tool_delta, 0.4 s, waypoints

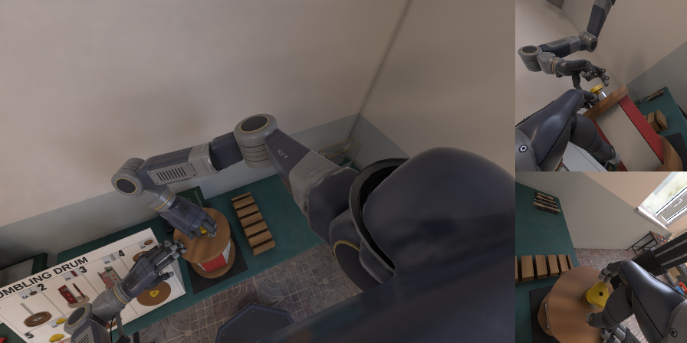R -172 608 264, 1 100 -1, 92 -1 -38, 70, tips 15 4 124, 24 89 125, 7 89 125, -10 41 66, -21 40 59. L -247 693 185, 57 60 56, -43 80 -41, 96, tips 15 12 123, 21 -105 124, 4 -106 125, -12 -107 122, -28 -104 102. Base. Camera 887, 0 79 61, 100 0 0

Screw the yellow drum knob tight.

R500500501500500501475t500514500i500486500m500487500r500500499l500500500 L501505504497500499492t500500500i500514503m499509502r499501500 B500500500
